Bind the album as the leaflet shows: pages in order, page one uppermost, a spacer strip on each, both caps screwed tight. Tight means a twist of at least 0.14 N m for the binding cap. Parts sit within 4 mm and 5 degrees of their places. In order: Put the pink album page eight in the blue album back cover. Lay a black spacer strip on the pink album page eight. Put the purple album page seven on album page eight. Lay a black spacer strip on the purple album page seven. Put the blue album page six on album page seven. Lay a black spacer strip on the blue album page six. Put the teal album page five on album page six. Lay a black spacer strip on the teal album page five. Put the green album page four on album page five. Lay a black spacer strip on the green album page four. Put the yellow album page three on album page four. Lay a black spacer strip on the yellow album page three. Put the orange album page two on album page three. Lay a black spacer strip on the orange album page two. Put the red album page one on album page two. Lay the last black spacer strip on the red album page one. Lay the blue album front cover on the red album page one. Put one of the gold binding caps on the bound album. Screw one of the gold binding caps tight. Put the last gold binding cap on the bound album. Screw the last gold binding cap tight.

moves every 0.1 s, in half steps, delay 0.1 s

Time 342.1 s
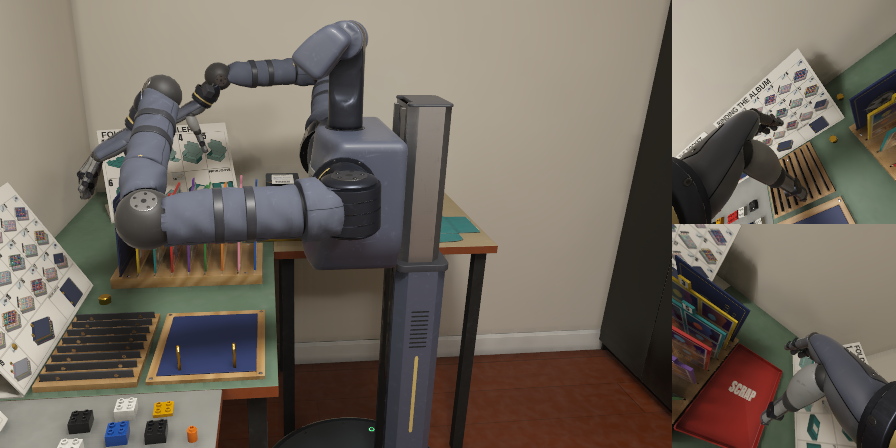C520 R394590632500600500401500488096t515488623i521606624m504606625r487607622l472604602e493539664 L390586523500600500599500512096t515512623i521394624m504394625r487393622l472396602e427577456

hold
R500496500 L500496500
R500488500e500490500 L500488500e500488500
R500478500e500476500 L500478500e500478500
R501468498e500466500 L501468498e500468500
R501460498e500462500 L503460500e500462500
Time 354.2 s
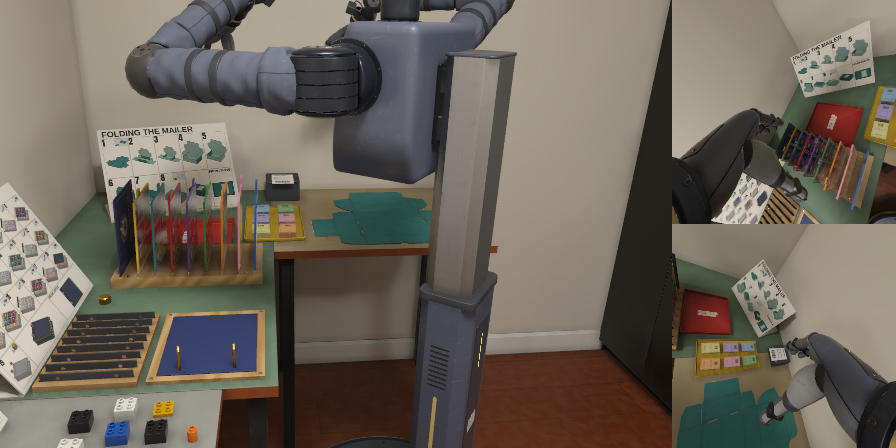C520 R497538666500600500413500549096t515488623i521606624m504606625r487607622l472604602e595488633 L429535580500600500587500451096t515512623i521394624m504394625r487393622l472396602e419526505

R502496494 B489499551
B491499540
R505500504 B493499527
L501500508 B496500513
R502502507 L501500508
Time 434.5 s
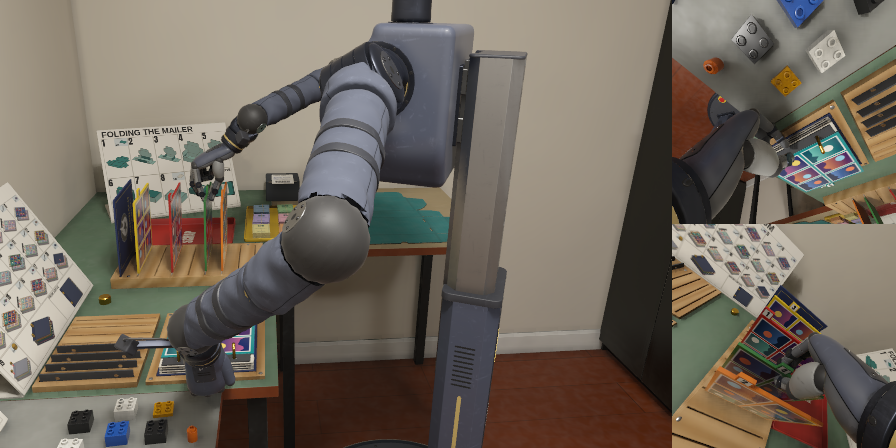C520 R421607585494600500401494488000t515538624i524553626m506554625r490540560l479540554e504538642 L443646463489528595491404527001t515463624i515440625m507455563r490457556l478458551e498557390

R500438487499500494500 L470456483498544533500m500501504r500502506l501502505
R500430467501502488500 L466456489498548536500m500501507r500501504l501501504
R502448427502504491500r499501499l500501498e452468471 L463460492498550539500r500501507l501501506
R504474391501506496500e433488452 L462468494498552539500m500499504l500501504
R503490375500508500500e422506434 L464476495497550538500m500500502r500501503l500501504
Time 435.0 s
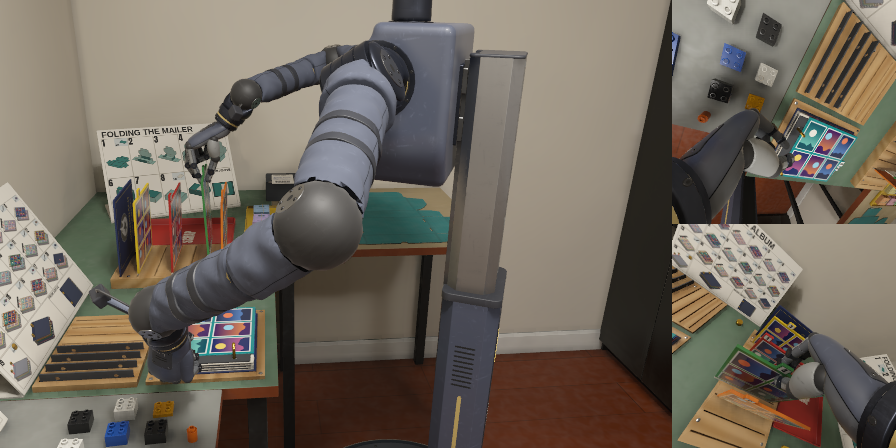C520 R421593573499600500401499490000t515538624i524553626m506554625r490541557l478541552e498530640 L436635459521532592534409524000t515464624i516442625m507456571r490459563l479460557e496553389

R503494372500510500500r500501499e420512423 L465482496497550538500m500500502r500500502
R506492375500510500500e423508415 L466484499498550539500r500500501
R510492383498514499500 L466482502498550539500m500500502
R511498416496532489500 L467482500497550538500
R512504451491548478500 L467484500497550538500
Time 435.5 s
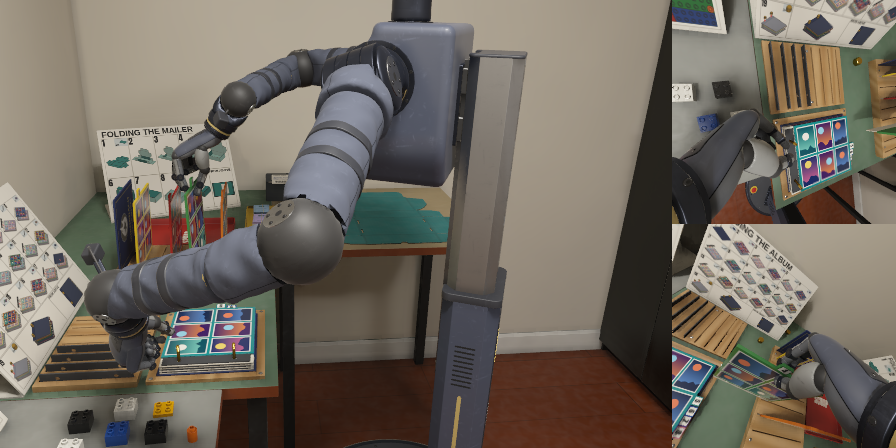C520 R423591540501600499400501502000t515538624i524553626m506554625r490542556l478541551e478533618 L427630458548547574571429500000t515464624i516442625m507456574r490460566l479461560e491558392

R510506473488554473500 L466486502497550540500
R508506483488556473500e481512458 L468486503497550540500
R508506489488556473500e486514465 L469486502497550538500
R510506487486554472500e490516470 L472488501497550538500
R511512486482550471500 L473490502496550539500
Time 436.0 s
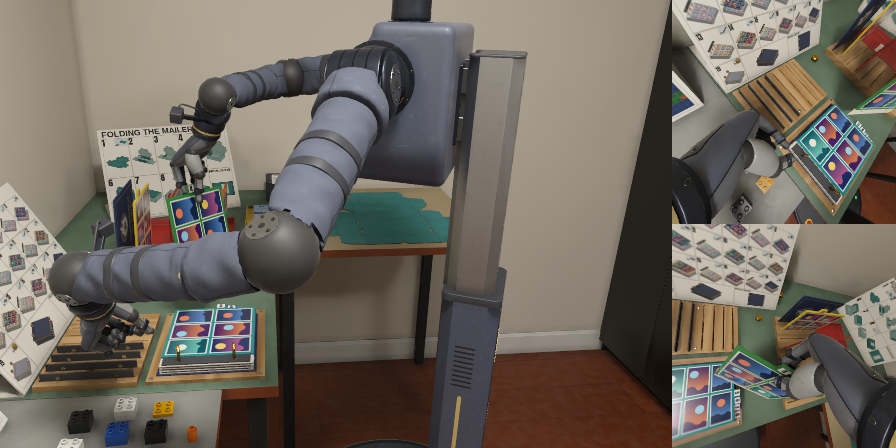C520 R426593533521596481418528550000t515538624i524553626m506554625r490542556l478541551e470537604 L418627457556568547583458463000t515464624i516442625m507456574r490460566l479461560e485564397

R511518486477546470500 L474492501496550539500
R508526486469542472500 L476492502497550538500
R508532483463536472500 L478494503496550539500
R508536483459532474500 L478494503496550539500
R509540482455528476500 L479496502497550538500
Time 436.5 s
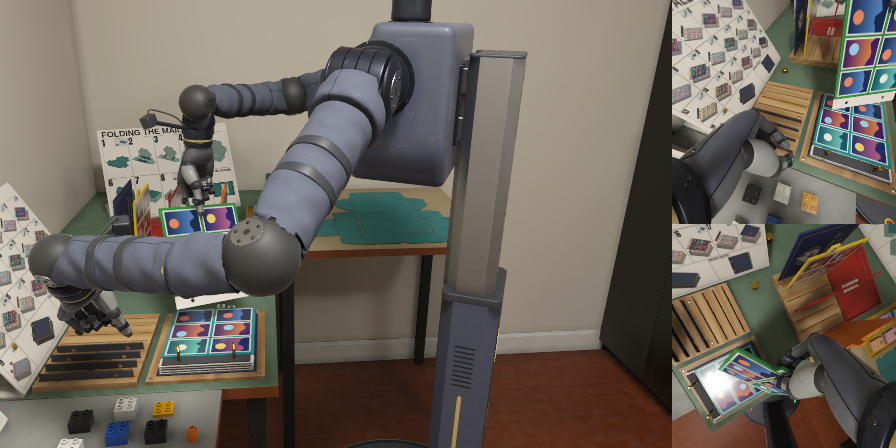C520 R429599527532578446455562564000t515538625i524552626m506554625r490542556l478541551e472548602 L411626457542589519567484427000t515464624i516442625m507456574r490460566l479461560e479567402

R509542482452528477500 L477496500497550538500
R509542484454528478500 L477496500496550539500
R510542483454528478500 L480498500496550539500
R513542480456528479500 L484498498495548536500
R521542476462524484500 L487498498497538528500
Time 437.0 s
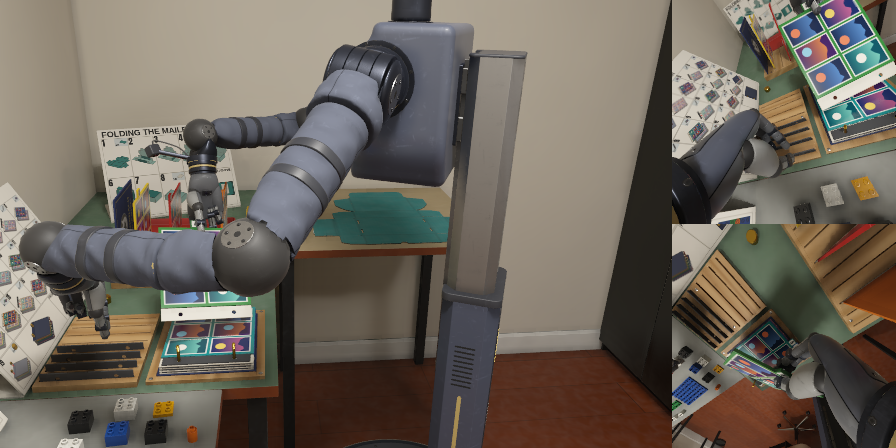C520 R432609520526539412486592537000t515538625i524552626m506554625r490542556l478541551e483567606 L404625456512599502528499404000t515464624i516442625m507456574r490460566l479461560e475569405

R525542474470520490500 L490496497500526520500
R526538475479516494500 L494498498500512510500
R524530478487512498500e530528503
R514520488494508498500 L501500498500500500500
R505514496
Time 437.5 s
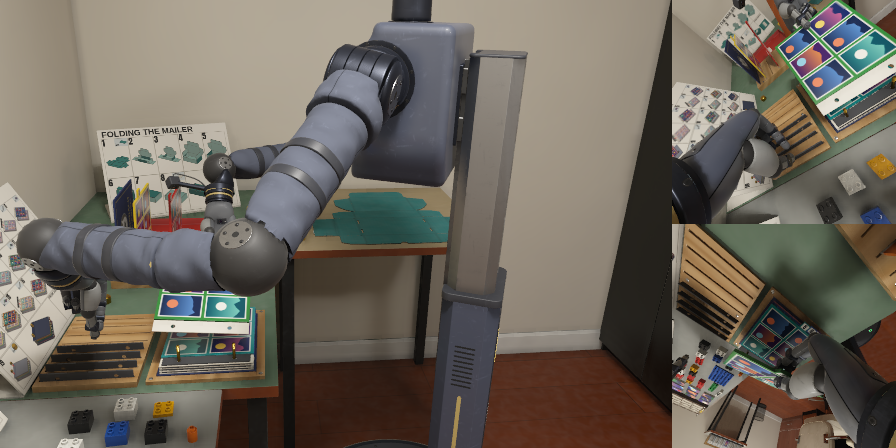C520 R437618513513518402498598518000t515538625i524552626m506554625r490542556l478541551e494580607 L401625455500600500512500401000t515464624i516442625m507456574r490460566l479461560e474569405

R500508500 L500500500
R500506500
Rt503517494m500495498r500501499
R501502498
hold
